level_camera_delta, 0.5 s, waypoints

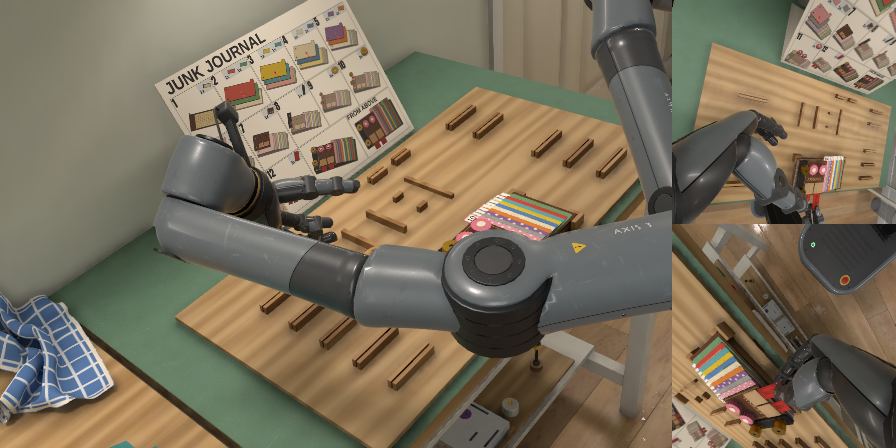R 214 732 815, -87 14 47, 13 99 -5, 0, tips 17 39 123, 24 53 125, 6 53 124, -14 43 56. L -85 595 803, 88 34 32, 43 -86 -28, 83, tips 17 3 123, 28 -96 125, 6 -97 125, -13 -40 67. Base. Camera 1581, -9 61 79, 99 14 0

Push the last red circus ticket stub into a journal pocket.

R497499503500500500500t501507498i500496499m500497498r500500500 L500500500500500500499t500500500i500501500r500500500 B500500500
